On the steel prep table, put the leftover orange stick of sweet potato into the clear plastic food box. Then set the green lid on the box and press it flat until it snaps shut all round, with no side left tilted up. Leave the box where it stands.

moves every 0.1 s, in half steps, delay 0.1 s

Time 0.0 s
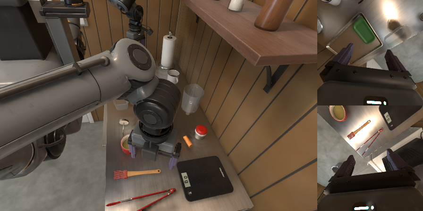C546 R503605300501600501596500472094e445530249 L475618469502600500442501418094e401535487

hold
B495500500
B482500500
B466500500
B456500500
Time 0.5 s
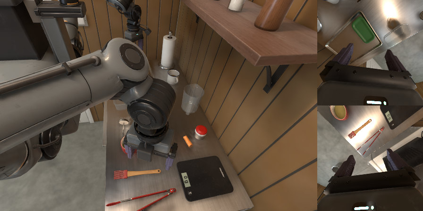C546 R499605299501600501596500472094e442530248 L471618469502600500443501418094e398535486

B453500500
B459500500
B472500500
B489500500
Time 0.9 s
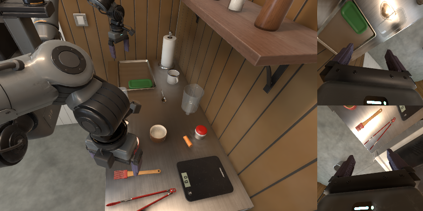C546 R480605295500600501596500472094e423530244 L452618465502600500442501418094e379535482

hold
hold
hold
hold
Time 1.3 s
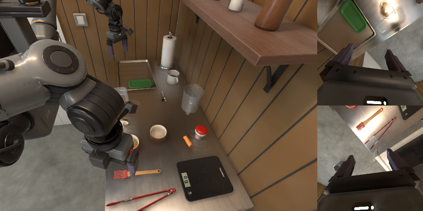C546 R478605295501600501596500472094e420530243 L451618464502600500443501418094e376535482

hold
R506530489510498496460 L505510506499496496460
R509562478520494489460 L510522510497492494460
R512576472526494487460 L510526510497492494460
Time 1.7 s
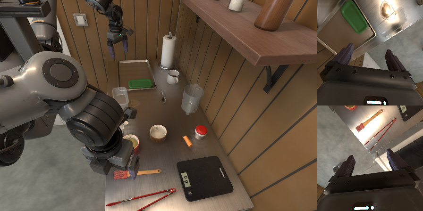C546 R479608294502600504596499473094e420533240 L451619465503600500444502417094e376536483

R515580472527492485500e480612420 L509524513499492493500
R513572479523494487460e477600440 L508520512499492493500
R509556483517496489500e482590454 L507518507497494494500
R510548485516496491500 L508518509499494496500
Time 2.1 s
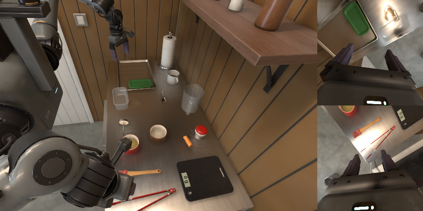C546 R482626288512596526597494478054e416557223 L453625468509600498450503414094e375541486

R516552491520494489500 L510520510499492496500
R523560498526492487500 L512526513497490491460
R531564507524490488500 L512532516496490490463
R543562523519486494500 L514534515497490491500
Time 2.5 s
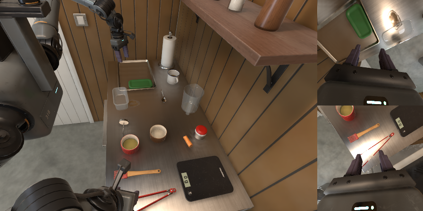C546 R486639287518589543598489482050e410570217 L455630470514599497455503411048e375546490

R551552540513482499500 L515532516497488491500
R555538553507482502500 L515528516497488491500
R556528560503484503500e617642519 L512528516497490491500
R559520568501484504500e623638547 L514530517497490491500
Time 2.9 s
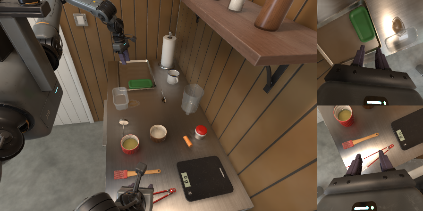C546 R498649296512584553599490494050e425586216 L459637473520598496463504407033e374553494

R560514576501484504500e620596563 L515530516496488490500
R560512578500484503500e609554570 L515532516496488490500
R560512578500482503500e600518571 L515532516496488490500
R561514577501482504500e591494571 L514532517496488490500
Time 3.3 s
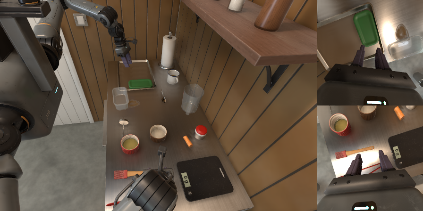C546 R511653313502584555599493507050e451608229 L462644477527596495472503404033e372560497

R563514576503484503500e584482572 L514532517498490489500
R560514576503484503500e577476576 L512532516499490490500
R560514576503482503500e572464583 L512530516497488491500
R561514574503484503500e566458589 L515530516497488491500
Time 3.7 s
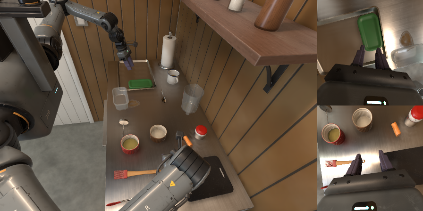C546 R525656330491583556598496521050e470605245 L465651481535594496481503402033e370569500

R561514574501484504500e564450604 L514528515497490491500
R560514576501484504500e557450619 L511526515497490491500
R560514576503484503500e546454635 L511522515497492491500
R557516570503484503500e536458650 L510520510497494494500
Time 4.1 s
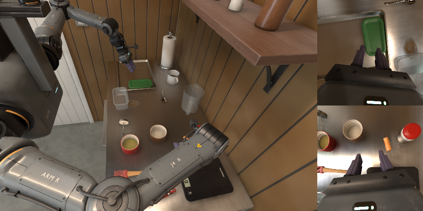C546 R537658345482581555595499532050e485595269 L467657484540591497488502401033e369575502

R553514563501486501500e522472658 L507516507499494496500
R544510550501490501500e506492632 L505514509499494496500
R530506535501494501500e498506589 L505512509499496496500
R515506516500496500500e497510544 L503510503
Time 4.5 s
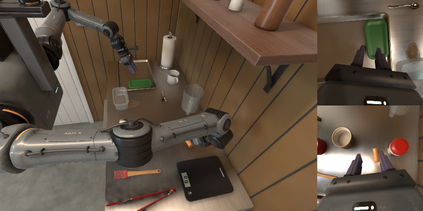C546 R549661360474580554590500543050e490588302 L469661486544590497493501400033e369577502

R505506506e498504510 L503504500499498499500
Re500502497
hold
R500502500
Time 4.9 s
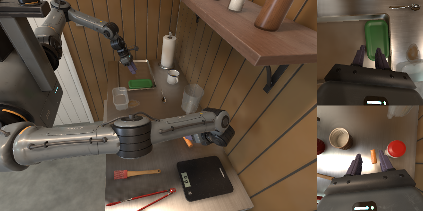C546 R550661361474580554590500544050e489589308 L470662486545589497494500400033e369578502

hold
R500502500
R500506503 L506506500501498504500e508558509
R500510508497500500500 L507512504501494510500e518626513
R501512510 L505514506498490513500e528666504
R501512510499500499500 L506516503497492514500e548656490
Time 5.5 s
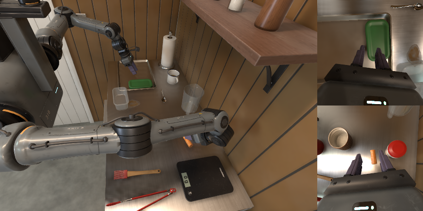C546 R550663362473580553590500544050e489590309 L471663487542591498496500400033e370591504

R500516508 L507518496498494516500e555582492
R500514508499500499500 L509516497501494516500e550508500
R500514508 L508512503500492514500e544484503
R501516507497500500500 L508514503500492514500e541478503
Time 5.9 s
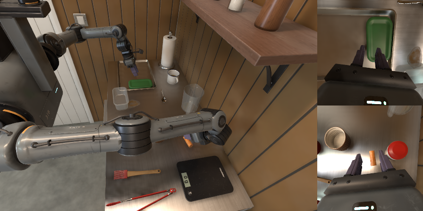C546 R550665364474581553590500544050e489592311 L472666487534594499501498400033e380609503

R500518503 L507516502500492514500e541468503
R500520503 L508514503500492514500e540470501
R500522500 L508514503500492514500e542474499
R500524500 L510518502498492518500e551470496
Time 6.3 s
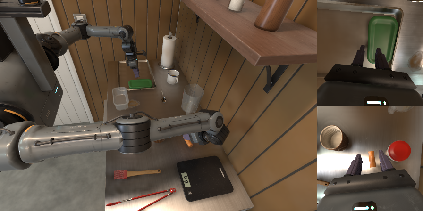C546 R550670365474582551590501544050e489595313 L474670488522598500509499400033e389603503

R500528500 L511522503498490521500e561466492
R500528500 L513522505498488521500e564466489
R501526499 L510520505499488520500e563470488
R500524500 L506520503501492516500e544482486
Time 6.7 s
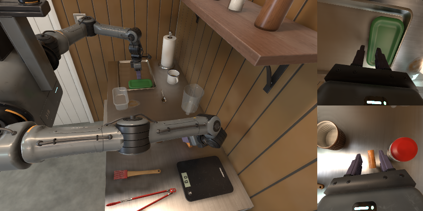C546 R550676365474582551590501544050e488599315 L477674488507600500517499401033e402596501

R500518500 L503524500e524486494
R500518500 L500524500e509492497
R500516500 L499518501e501494499
R500512500 L499514501
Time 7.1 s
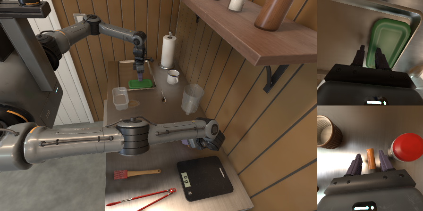C546 R550680365474582551590501544050e488603316 L478679489500600500520500402033e408593499

L500506500
hold
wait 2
R500500500500500500467 L501502499500500500467
hold
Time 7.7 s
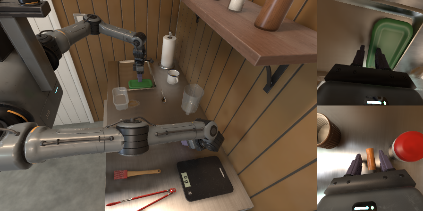C546 R550682365474582551590500544050e487604316 L478680489500600500520500402033e408593499

L501500499
hold
hold
hold
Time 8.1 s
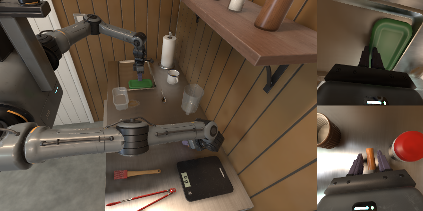C546 R550682365474582551590500544034e487604316 L478680489500600500520500402011e409593499

hold
hold
R500500500500500500495
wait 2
R500464500e509460472 L500476500e497474500
R500428500e513430458 L500450500e496454498
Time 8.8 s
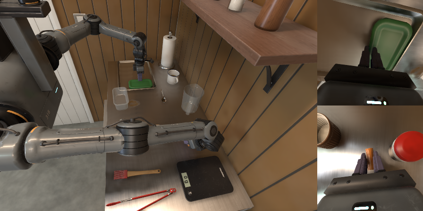C546 R550681365474582551590501544021e487604316 L477680489500600500520500402011e409593499

R500406500e508426465 L503432500e496450501
R487406509500500500500e502430470 L500432500e496452498
R461428528500502500500e502442455 L501444499500508500500e500458494
R436458546497504500500 L506458497500518500500e504466493
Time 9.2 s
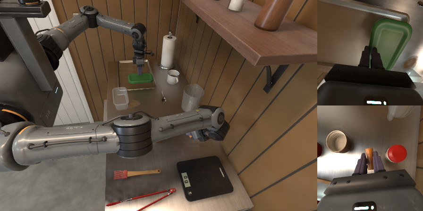C546 R548661367475582552590500544021e489588308 L478666489501600500519500402011e407582499

R420482555497504500500 L507474496501524501500e510470490
R416494559497504500500 L509488497501528501500e510472490
R414500561497506500500 L510494496500532500500
R416502562 L511498498500532500500
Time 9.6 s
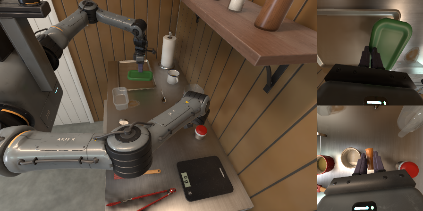C546 R531658380478584550592500540021e489584295 L480661488500600501499501400011e409575497

R416504562499504499500 L510500496500530500500
R417504561499506499500 L510498496500530500500
R416504559497506500500 L511498498500532500500
R414504561497504500500 L511500498500532500500
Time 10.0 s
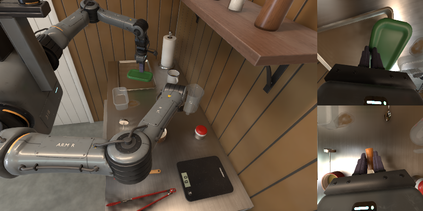C546 R512659393481585550593500536021e490587293 L482660487500600501475501403011e411574496

R416504562497504500500 L510500496500530500500
R414506561497504500500 L510500496500530500500
R414504561499504499500 L511498498500532500500
R417502561499504499500 L511498498500532500500
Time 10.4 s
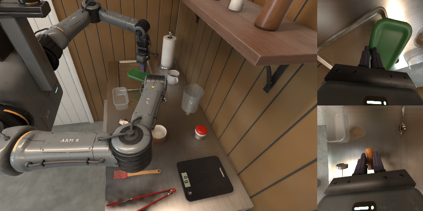C546 R493660407483586548594501533021e490590300 L484660487500600501453501412011e414573495

R417502561497504500500 L510498496500530500500e512488492
R414504561497506500500 L510500496500528500500
R416504559499506499500 L509498497500526500500
R416504559499504499500 L506500497500524500500
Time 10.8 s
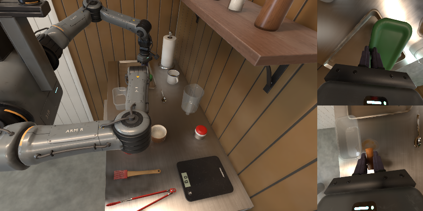C546 R474660421485587547596501529021e489591313 L487660486500600501434500425011e416571493

R417504561497504500500 L507498499500518500500
R423504558497504500500e476508574 L506498500500514500500
R436502546499504499500e478510562
R451500532499504499500 L500500497
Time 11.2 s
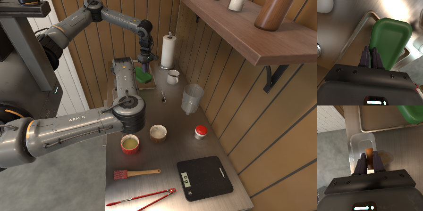C546 R456661434487588546596501526021e484592329 L488660486500600501424500435011e417571492

R472500520
R488502508
hold
R500500500
